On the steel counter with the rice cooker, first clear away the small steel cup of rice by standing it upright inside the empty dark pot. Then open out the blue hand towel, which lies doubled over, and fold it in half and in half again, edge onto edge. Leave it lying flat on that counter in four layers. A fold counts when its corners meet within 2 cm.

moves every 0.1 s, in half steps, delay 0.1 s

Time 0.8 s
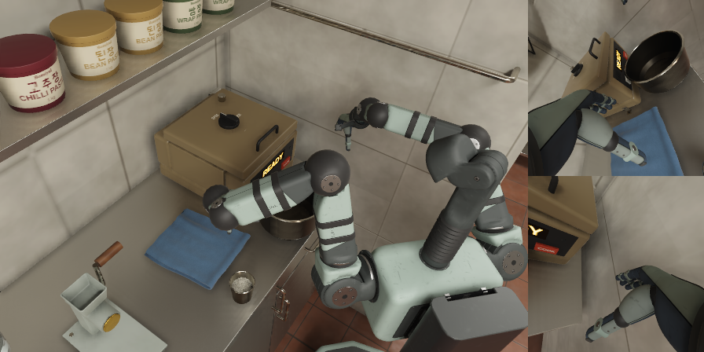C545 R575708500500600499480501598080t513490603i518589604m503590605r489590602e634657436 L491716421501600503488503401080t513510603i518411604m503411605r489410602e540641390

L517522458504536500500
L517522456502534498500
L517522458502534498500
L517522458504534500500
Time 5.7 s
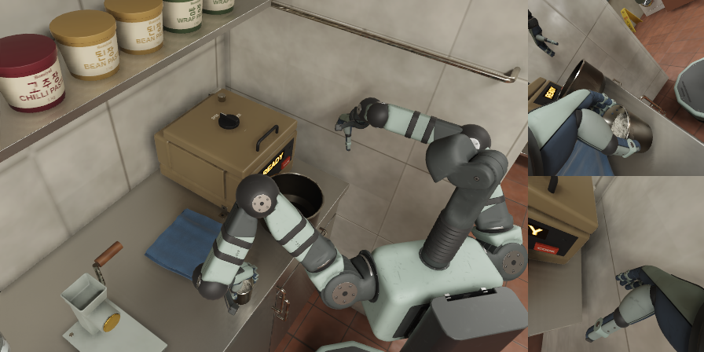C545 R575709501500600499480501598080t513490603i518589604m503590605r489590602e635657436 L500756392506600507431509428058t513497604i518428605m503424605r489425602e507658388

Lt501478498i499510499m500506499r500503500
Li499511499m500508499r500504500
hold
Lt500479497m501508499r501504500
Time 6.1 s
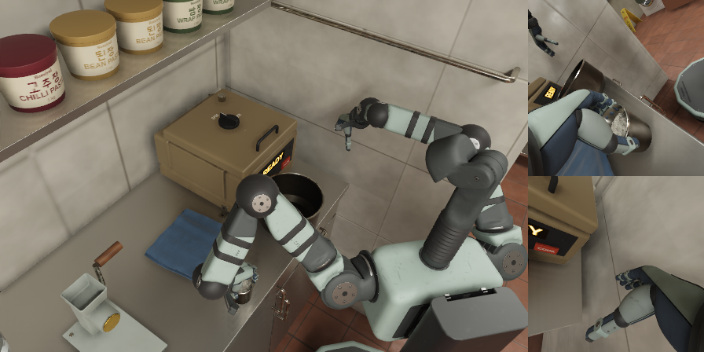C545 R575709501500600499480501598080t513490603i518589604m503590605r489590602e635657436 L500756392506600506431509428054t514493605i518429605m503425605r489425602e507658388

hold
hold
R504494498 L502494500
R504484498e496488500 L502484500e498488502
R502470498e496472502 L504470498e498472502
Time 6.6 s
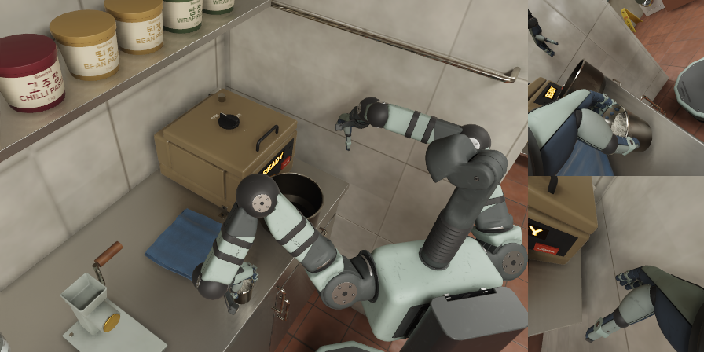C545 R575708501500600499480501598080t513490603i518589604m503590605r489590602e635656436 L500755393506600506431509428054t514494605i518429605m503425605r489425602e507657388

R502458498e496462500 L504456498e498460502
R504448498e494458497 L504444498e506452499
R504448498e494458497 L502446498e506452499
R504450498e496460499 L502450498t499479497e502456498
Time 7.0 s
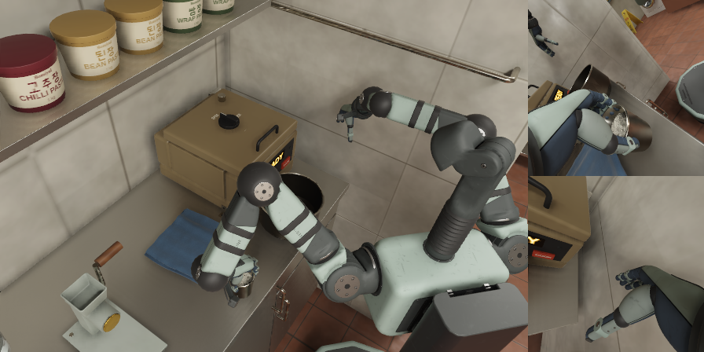C545 R575697501500600499480501598080t513490603i518589604m503590605r489590602e634646435 L500744393506600507431509428054t514494604i518429605m503425605r489425602e508647388

R504456500e496462500 L502456500e500458500
R502460500e496462502 L502460500e498460500
R502456498e496460500 L502456498e500458500
R504458498e498460500 L504456498e500460500
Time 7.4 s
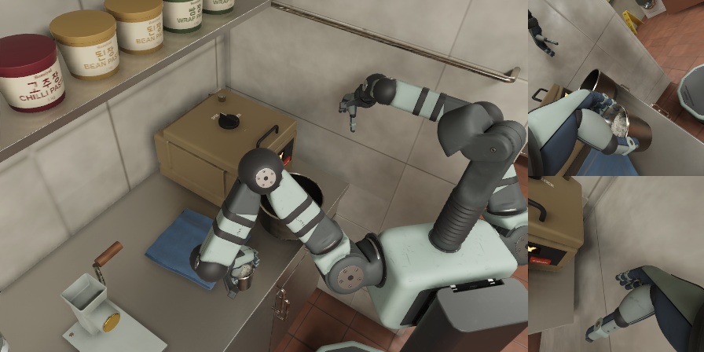C545 R575689501500600499480501598080t513490603i518589604m503590605r489590602e634640435 L500736393506600506431509428054t513494604i518429605m503425605r489425602e508640388

R504458498e498462500 L504456498e500460500
R504462498e498462502 L504460498e496462500
R504472498e499464506 L502472498e490468501
L502486498
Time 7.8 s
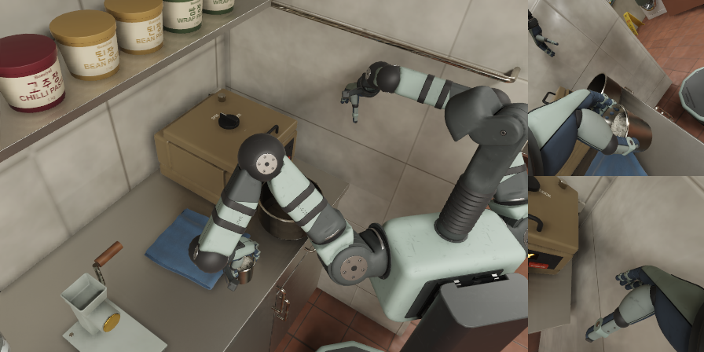C545 R575680501500600499480501598080t513490603i518589604m503590605r489590602e634629436 L500727392506600506431509428054t513494604i518429605m503425605r489425602e507630389

hold
hold
R504496498
L504496500t498479498
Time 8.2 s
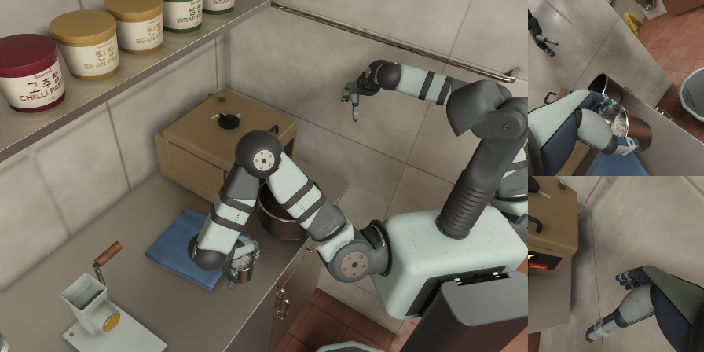C545 R575680501500600499480501598080t513490603i518589604m503590605r489590602e635628436 L500727393506600506431509428054t513494604i518429605m503425605r489425602e507629389

L504496501
L515488524
L529478553
L542470575
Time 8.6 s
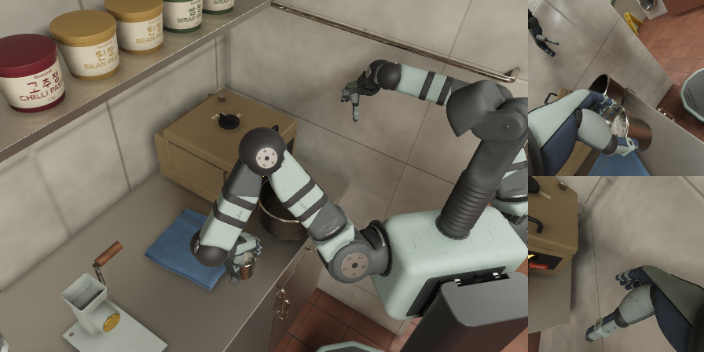C545 R574680500500600499480501598080t513490603i518589604m503590605r489590602e635628436 L502726396506600507431509428054t512494605i518430605m503425605r489425602e508628390

L549468589
L552468592500498500500
L550468595500494500500
L550474593502484500500
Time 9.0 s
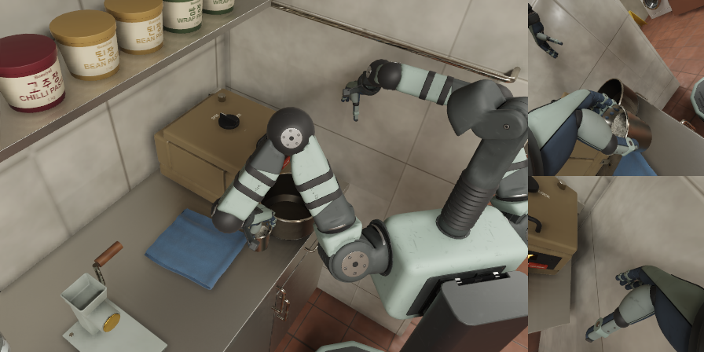C545 R575680501500600499480501598080t513490603i518589604m503590605r489590602e635628436 L512720416506600506432508427054t512494605i518430605m503425605r489425602e521622398

L550480593502476500500
L547486587502468500500t501478497i499509499m501508499
L544490581500464500500e569498540
L542494575500462500500e572504543
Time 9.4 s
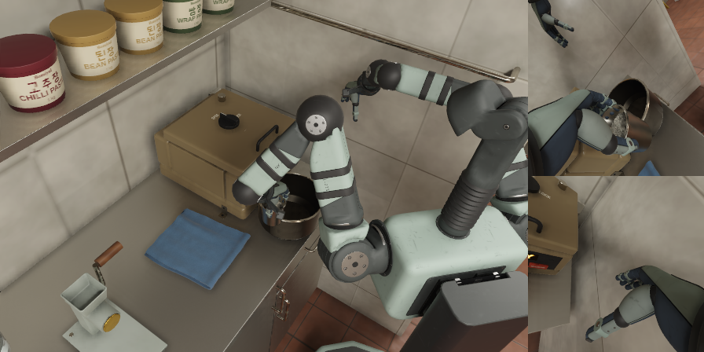C545 R575680501500600499480501598080t513490603i518589604m503590605r489590602e634628436 L522716435505600507447509416054t512494605i518430605m503425605r489425602e535619404

L539498570502462502500
L537498568502462502500
L534502566502462502500
L532516563502464500500e574522529
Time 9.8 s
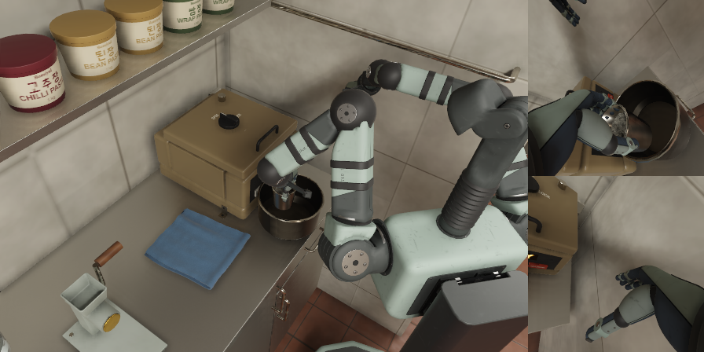C545 R575680501500600499480501598080t513490603i518589604m503590605r489590602e634628436 L531717453502600508476508403054t513494604i518430605m503425605r489425602e557621414

L531530555502470500500e549520522
L521546538502478502500e511516521
L511560521500488502500e473516526
L503566508500494500500e445520529
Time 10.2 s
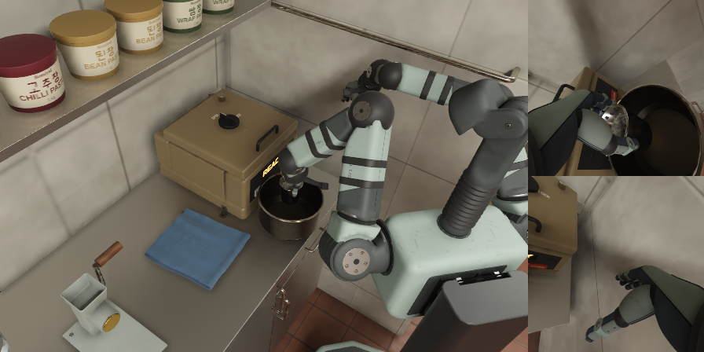C545 R575680501500600499480501598080t513490603i518589604m503590605r489590602e634628436 L536725462501600509492509401054t513494604i518430605m503425605r489425602e563624417

L500568500e440530536
L500570498e449544545
L502568498
L504564498
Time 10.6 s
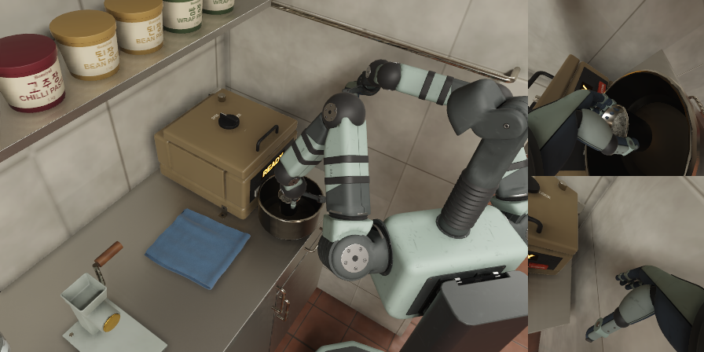C545 R574680501500600499480501598080t513490603i518589604m503590605r489590602e634628436 L535740462501600508493508401054t513494604i518430605m503425605r489425602e551631425

L503554496
L501532496
hold
L502498498
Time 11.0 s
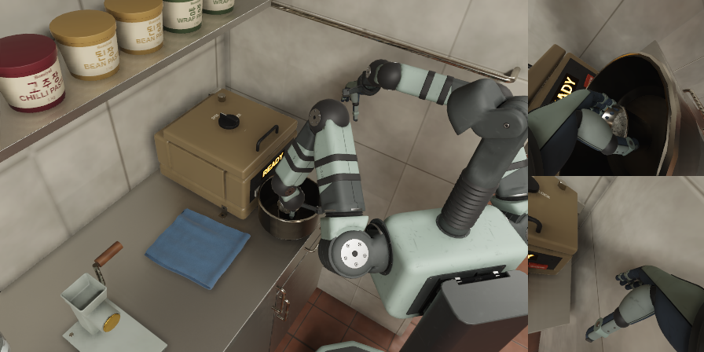C545 R575680501500600499480501598080t513490603i518589604m503590605r489590602e634628436 L535750462501600508493508401054t513494604i518430605m503425605r489425602e546640432

hold
hold
hold
Lt501479498i498509500
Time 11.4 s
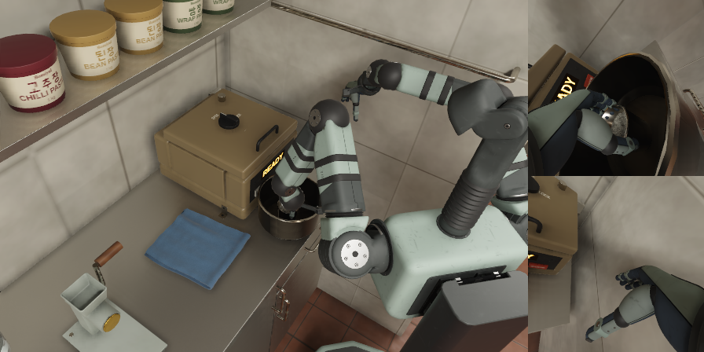C545 R575680501500600499480501598080t513490603i518589604m503590605r489590602e634628436 L535750462501600508493508401054t513494604i518430605m503425605r489425602e545640432

L502498498
L504502498
L504506498
L502508498
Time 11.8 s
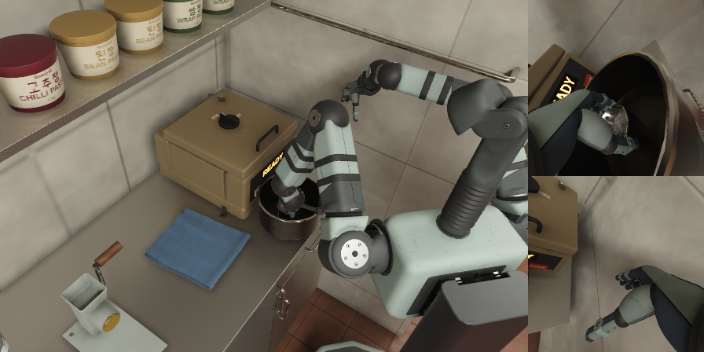C545 R575680501500600499480501598080t513490603i518589604m503590605r489590602e634628436 L536751462501600508493508401054t514494605i517429605m503425605r489426602e545641433

L502508498
L502508498
L502508498
L502508498
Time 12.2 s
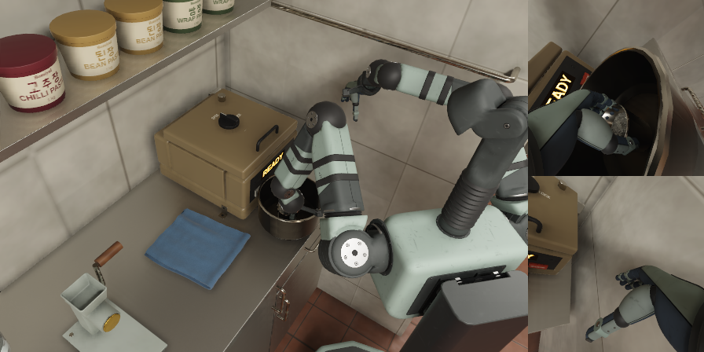C545 R575680501500600499480501598080t513490603i518589604m503590605r489590602e634628436 L536754462501600508493508401054t514494605i517429605m503425605r489426602e544643434

L502506498
L502506498
L502508498
L502496498
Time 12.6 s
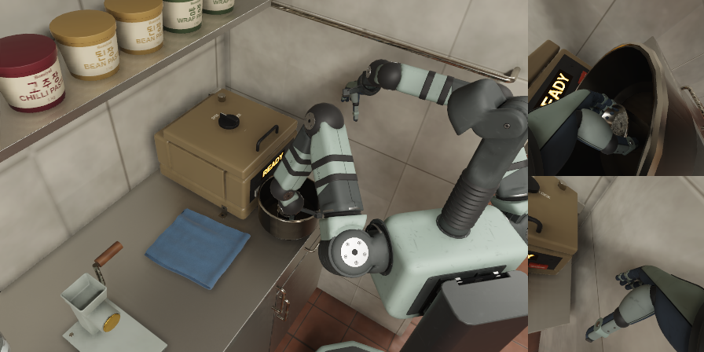C545 R575680501500600499480501598080t513490603i518589604m503590605r489590602e634628436 L536755462501600509493509401054t514494605i517429605m503425605r489426602e544645435

L502496498t499479497i499510499m502507500
hold
hold
hold
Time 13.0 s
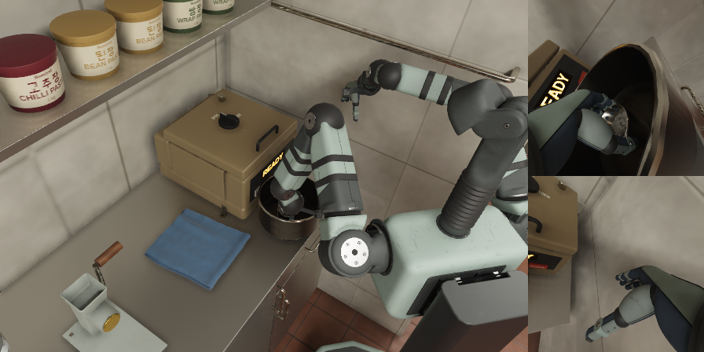C545 R575680501500600499480501598080t513490603i518589604m503590605r489590602e634628436 L536755462501600508493508401054t513494604i517429605m504425605r489426602e544644435

hold
Lt499482498i499508499
Lt500493500i500503500m500503500r500501500
Lt501500500i500499500m500499500r500499500
Lt500501500
Li500499500m500499500r500499500
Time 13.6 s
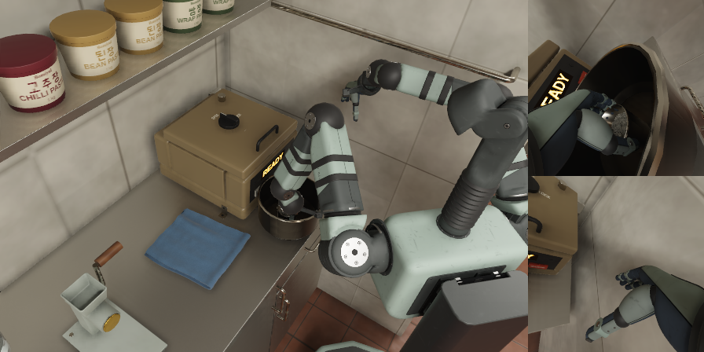C545 R575680501500600499480501598080t513490603i518589604m503590605r489590602e634628436 L536755462501600508493508401056t513495604i517428605m504424605r489425602e544644435

Lt500501500i500499500m500499500r500499500
Lt500502500i500498500m500497500r500497500
Lt500506500i500492500m500494500r500494500
Lt500509500i500490500m500491500r500491500
Lt499509500i500490500m500492500r500492500
hold
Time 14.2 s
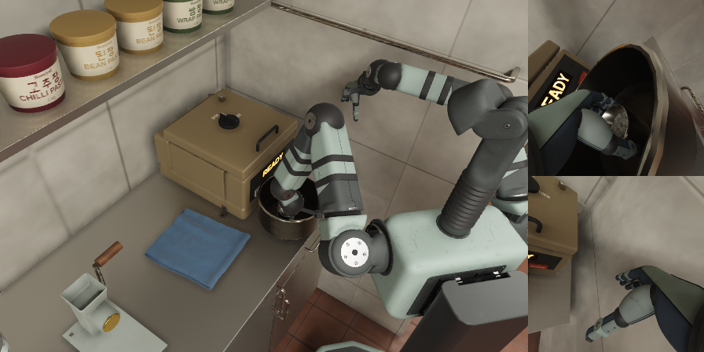C545 R575680501500600499480501598080t513490603i518589604m503590605r489590602e634628436 L536755462501600508493508401073t513503605i517419605m504416606r489417602e544644435

Lm500499500r500499500
Lm500501500
Lm500502500
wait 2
L502464498
L502428498
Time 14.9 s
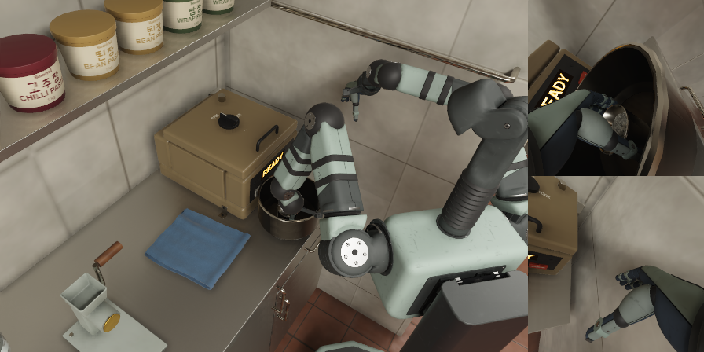C545 R575680501500600499480501598080t513490603i518589604m503590605r489590602e634628436 L536755462501600508493508401079t512507604i517415605m504415606r489414602e544644435

L502402498
L499394492t500498500i500502500m500501500r500502500
L475406477496500500500t500495500i500505500m500504500r500505500
L447430462490500501500t500492500i500508500m500508500r500508500
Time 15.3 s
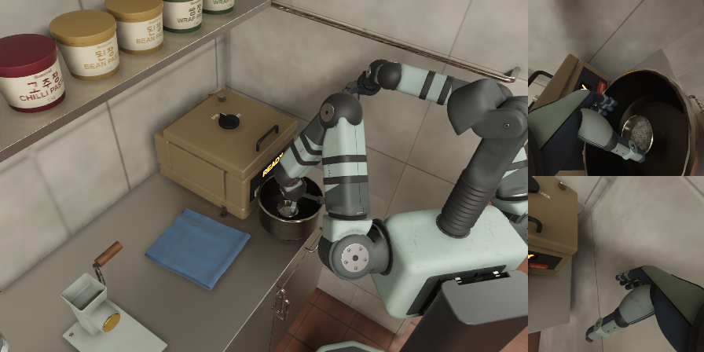C545 R575680501500600499480501598080t513490603i518589604m503590605r489590602e634628436 L535733461501600508493508401077t512506605i517416606m504415606r489415602e551625418

L425468449486500502500t500490500i500509500m500510500r500510500e463476462
L412498442486498500500t500489500i500510500m500511500r500511500e441494481
L406516443488490499500t500489500i500511500m500511500r500511500
L403524448490482501500t500488500i500511500m500511500r500511500
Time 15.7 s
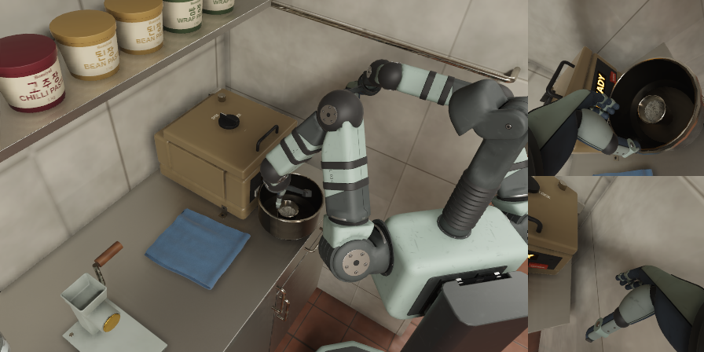C545 R575680501500600499480501598080t513490603i518589604m503590605r489590602e634628436 L520728452500600500494500400057t513496605i517426606m504425606r489426602e544622413

L406528455494474503500t500497500i500501500m500501500r500505500
L409532463500468502500t501483498i500508499m500505499r500505500
L412534471502464502500t500501500i500503500m500503500r500502500
L414536474504462501500t500499500i500504500m500505500r500503500
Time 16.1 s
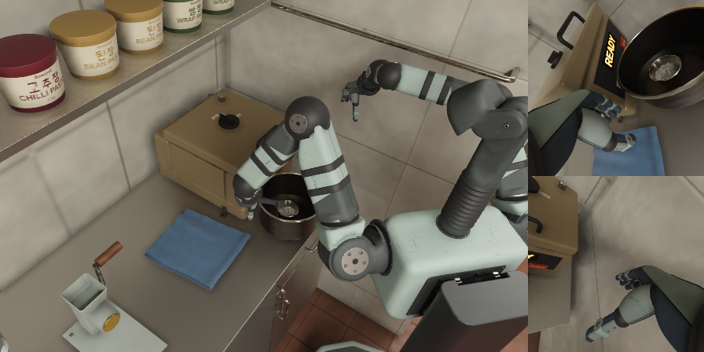C545 R575680501500600499480501598080t513490603i518589604m503590605r489590602e635628436 L499734443500600496512496401039t513485605i517434606m504433605r489435602e528626411

L419536480504462503500t500492498i500506499m500503499
L422536486504462503500t500499500i500501500m500502500
L425536493504462503500t500501500i500499500
L429536499502462502500
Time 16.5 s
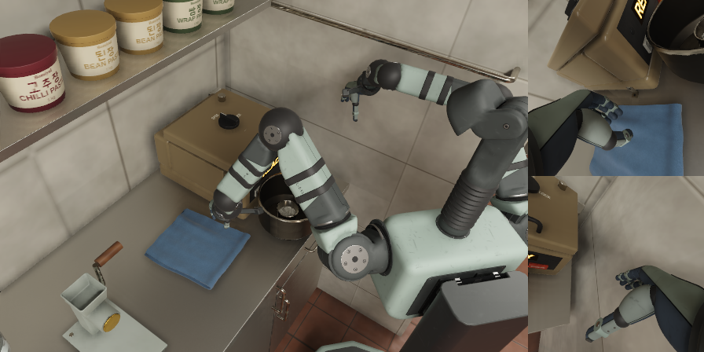C545 R575680501500600499480501598080t513490603i518589604m503590605r489590602e635628436 L481742439500600499539499408026t513478604i517441605m504438605r489438602e516633412

L432536502502462502500
L433536508502462502500
L433536510500462502500
L435534512500462504500
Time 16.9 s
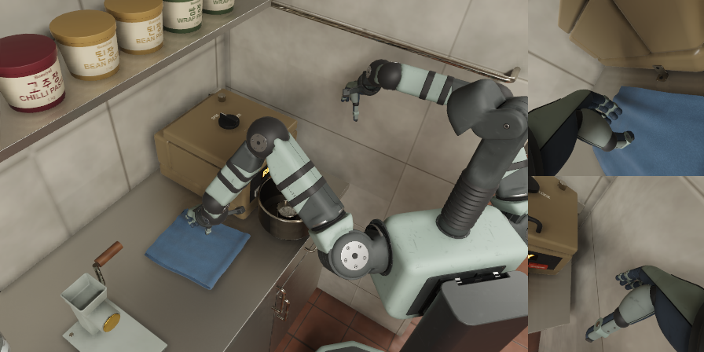C545 R575680501500600499480501598080t513490603i518589604m503590605r489590602e635628436 L465751440500600501563501423032t513483604i517438605m504438605r489438602e511642416

L435534512502462504500
L439534512502464502500
L451528508500470502500
L465518506500478502500
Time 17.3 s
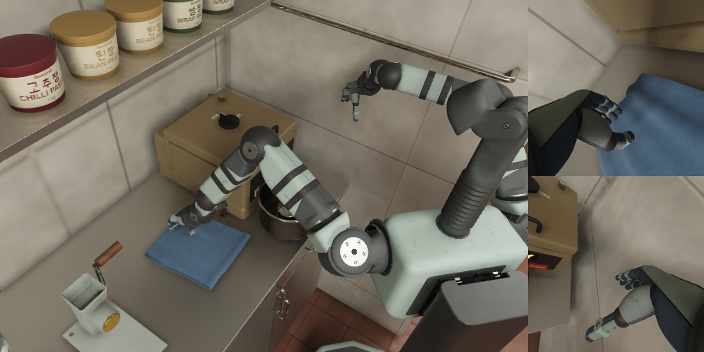C545 R575680501500600499480501598080t513490603i518589604m503590605r489590602e635628436 L451759443498600501582502443032t513483604i517438605m504438605r489438602e507652420

L482508502500488502500
hold
hold
hold
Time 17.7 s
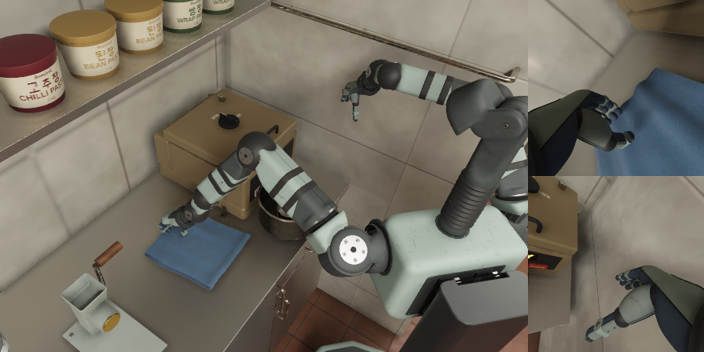C545 R575680501500600499480501598080t513490603i518589604m503590605r489590602e635628436 L445762444497600501588503452032t513483604i517438605m504438605r489438602e506656421

hold
L502498500
hold
L502502500
L502506498
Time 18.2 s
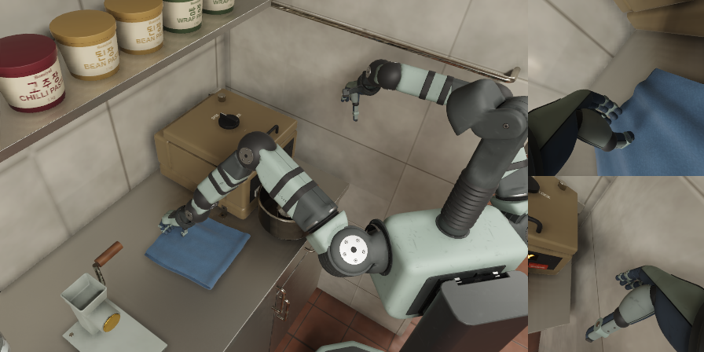C545 R575680501500600499480501598080t513490603i518589604m503590605r489590602e635628436 L445762444497600501588503452032t513483604i517438605m504438605r489438602e506656421

L502508498
L504508498
L504508498
L502508498
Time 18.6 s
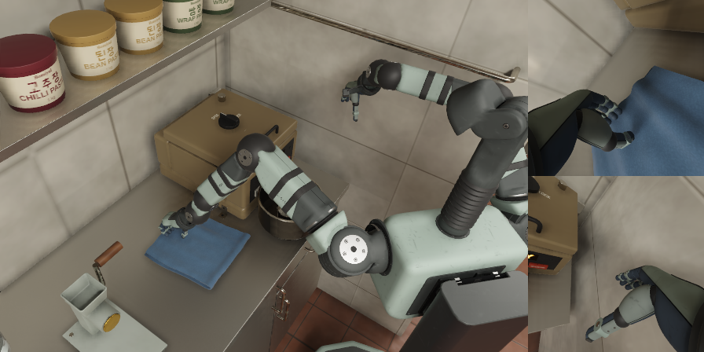C545 R575680501500600499480501598080t513490603i518589604m503590605r489590602e635628436 L445764444497600501588503452032t513483604i517438605m504438605r489438602e505658421

L502506500
L502506500
L502508498
L502508498
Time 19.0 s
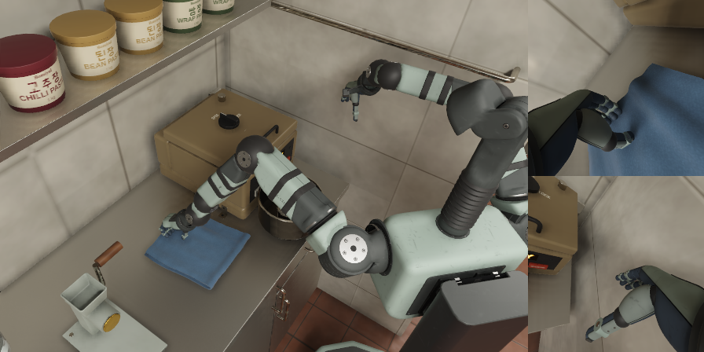C545 R575680501500600499480501598080t513490603i518589604m503590605r489590602e635628436 L445766444497600501588503452032t513483604i517438605m504438605r489438602e505660422

L504508498
L504496498
L502494498m499500500
hold
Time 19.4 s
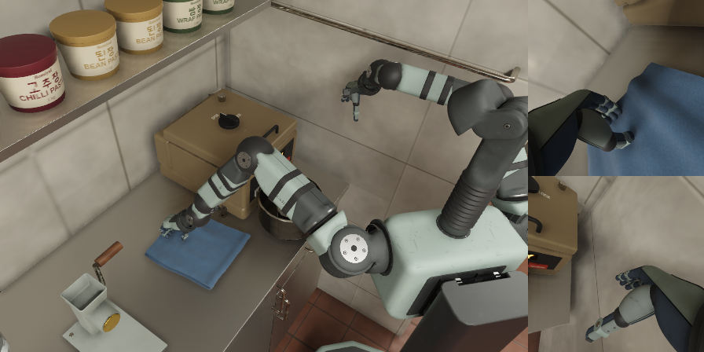C545 R575680501500600499480501598080t513490603i518589604m503590605r489590602e635628436 L445766444497600501588503452032t512483604i517438605m504438605r489438602e505660422

hold
hold
Lt500500501
Lt500497500i500503500m500504500r500504500
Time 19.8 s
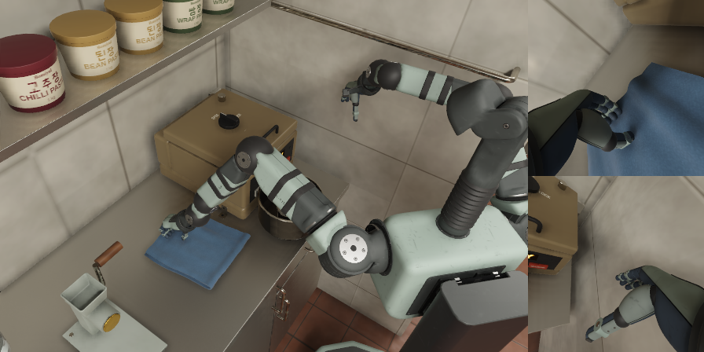C545 R575680501500600499480501598080t513490603i518589604m503590605r489590602e635628436 L445766444497600501588503452032t513483604i517438605m503439605r489438602e505660422

Lt500495500i500505500m500505500r500505500
Lt500494500m500505500r500505500
Li500505500m500505500r500505500
Lt500495500i500505500m500505500r500505500
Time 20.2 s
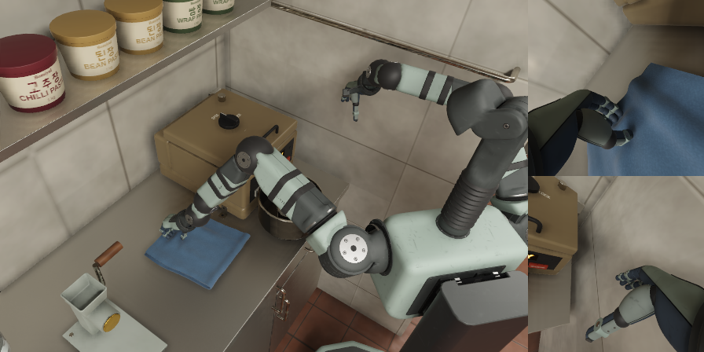C545 R575680501500600499480501598080t513490603i518589604m503590605r489590602e635628436 L445766444497600501588503452023t513479605i517443605m503443605r489443602e505660422

Lt500495500i500505500m500505500r500505500
Lt500495500i500505500m500505500r500506500
Lt500495500i500505500m500505500r500506500
Lt500494500i500505500m500506500r500506500
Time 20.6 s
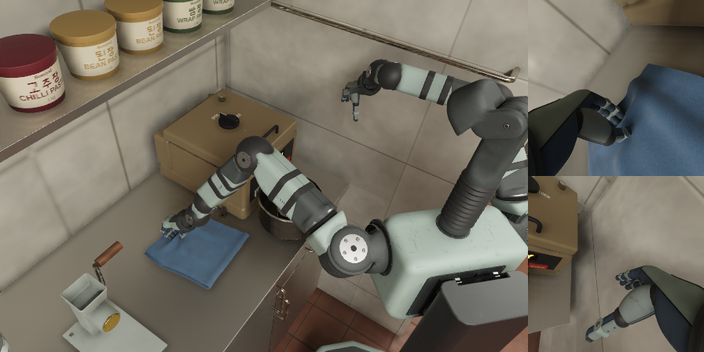C545 R575680501500600499480501598080t513490603i518589604m503590605r489590602e635628436 L445766444497600501588503452013t513474605i517448605m503449606r489449602e505660422

Lt500494500i500506500m500506500r500506500
Lt500493500i500506500m500506500r500506500
Lt500491499i500507499m500507499r500506500
Lt500494499i500508499m501507499r500506499
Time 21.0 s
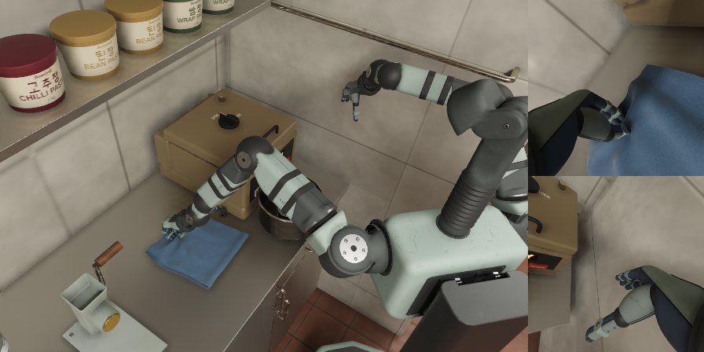C545 R575680501500600499480501598080t513490603i518589604m503590605r489590602e635628436 L445766444497600501588503452005t512472606i517453606m503455607r489457603e505660422

Lt500495498i500508498m501508499
Lm501503498
Lt501487497i500504499m500504498
L504500498t501480494i499507497m500505496
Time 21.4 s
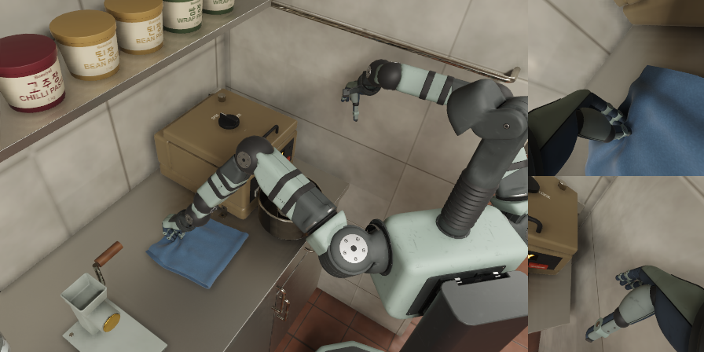C545 R575680501500600499480501598080t513490603i518589604m503590605r489590602e635628436 L445766444497600501588503452004t512474606i518457606m503457607r489461602e505660422

Lt502474491i499510495m500507496
Lt502474491i499512495
hold
Li499512495
hold
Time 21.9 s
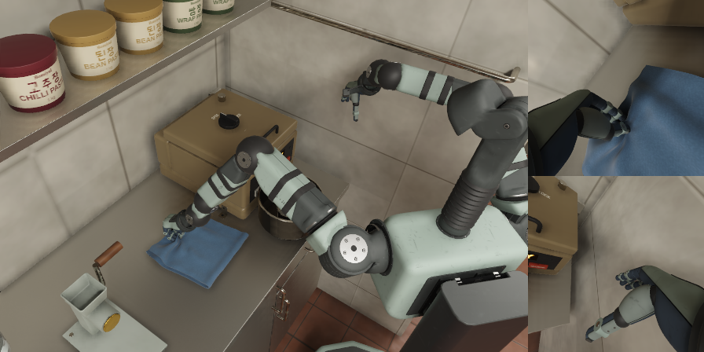C545 R575680501500600499480501598080t513490603i518589604m503590605r489590602e635628436 L445766444497600501588503452001t513470606i518455606m502457606r489461602e505660422

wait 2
L509476495500500496500
L517452492497502492500
L521438491497504490500
L521438489495504491500
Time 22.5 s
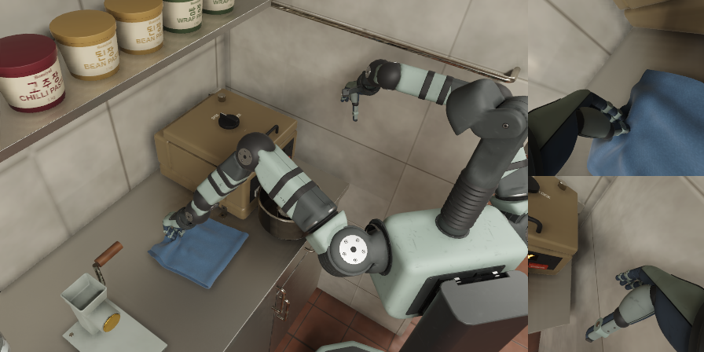C545 R574680501500600499480501598080t513490603i518589604m503590605r489590602e635628436 L447760443501600499587499451001t513469606i518455606m502457606r489461602e507652420

L519442490495502491500
L515450492497502492500
L509470495497502494500
L506488497m502508497
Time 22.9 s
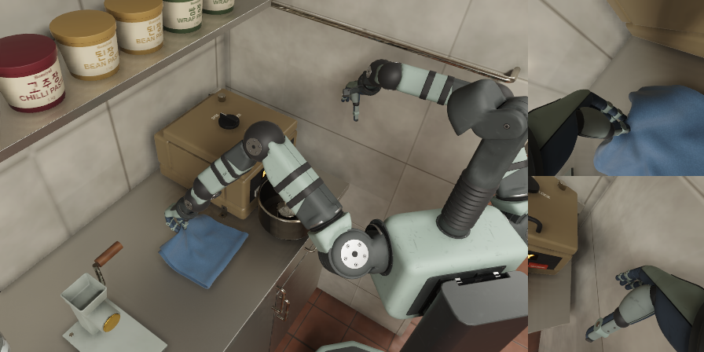C545 R575680501500600499480501598080t513490603i518589604m503590605r489590602e635628436 L451749441507600496586492450001t513469606i518455606m502457606r489461602e510644417

hold
hold
Li499513495
Lm501508496
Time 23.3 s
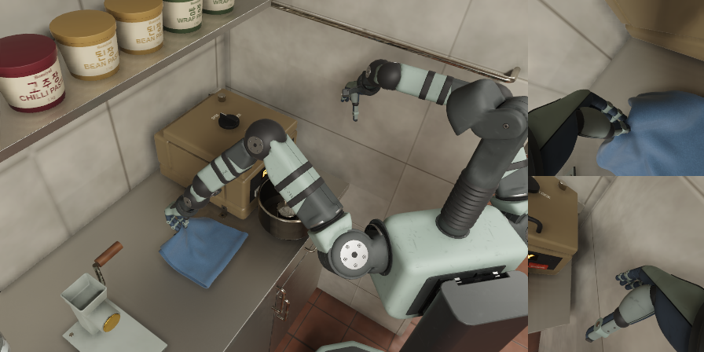C545 R575680501500600499480501598080t513490603i518589604m503590605r489590602e635628436 L451749441508600495586491449001t513470606i518455606m503457607r489461602e510644417

hold
hold
hold
hold
L521502489498502496500t500475490
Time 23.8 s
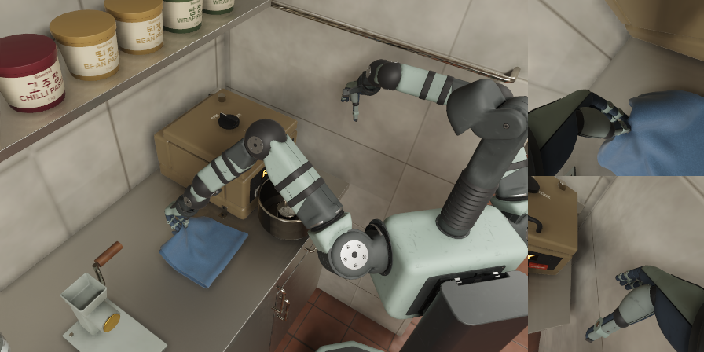C545 R575680501500600499480501598080t513490603i518589604m503590605r489590602e635628436 L451748441508600496586491449000t514470606i520456606m503458607r489461602e510644417

L538508481495504491500
L542518479495502491500
L536526481495500491500
L521518489
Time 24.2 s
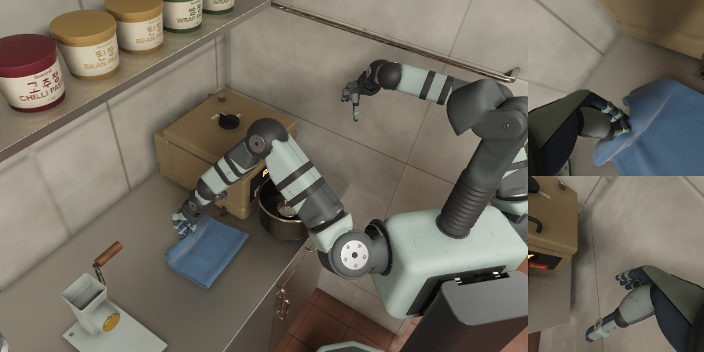C545 R575680501500600499480501598080t513490603i518589604m503590605r489590602e635628436 L458752438513599492584485448000t514470606i520456606m503458606r489461602e511643417

L509506495
hold
hold
hold
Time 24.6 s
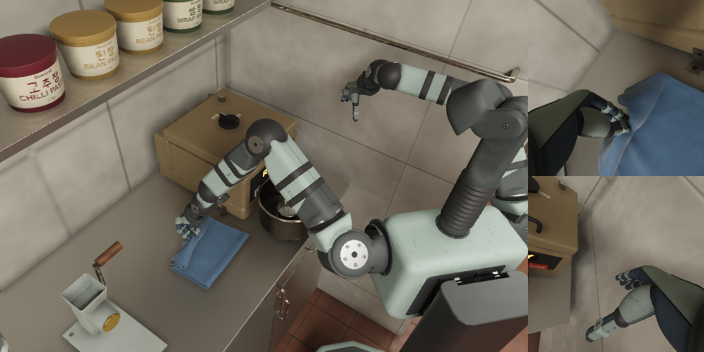C545 R575680501500600499480501598080t513490603i518589604m503590605r489590602e635628436 L459754437515598491584482449000t514470606i520456606m503458606r489461602e511644417

hold
hold
L477504511505498507500
L451510524510496515500
L437512530510494517500
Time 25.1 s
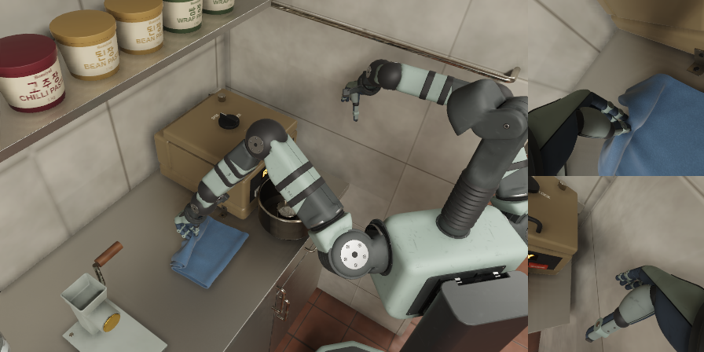C545 R575680501500600499480501598080t513490603i518589604m503590605r489590602e635628436 L458754438513599493585485449000t514470606i520456606m503458606r489461602e510645417

L435508530508496515500
L435502530505498511500
L435498532503498508500
L435496532503498506500
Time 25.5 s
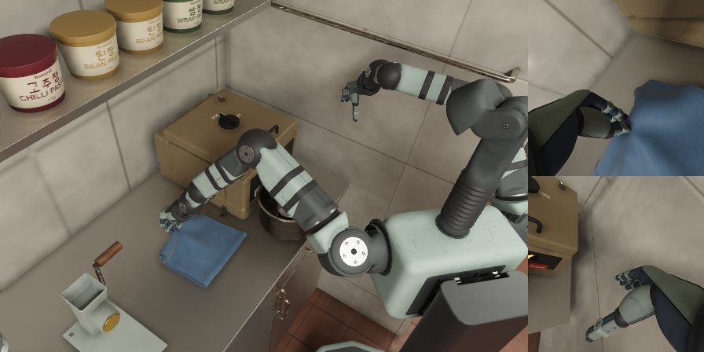C545 R574680501500600499480501598080t513490603i518589604m503590605r489590602e635628436 L443756445503600498587496451000t514470606i520456606m503458607r489461602e505653418

L435496530505498505500
L441496528
L452498522502498504500
L475498513
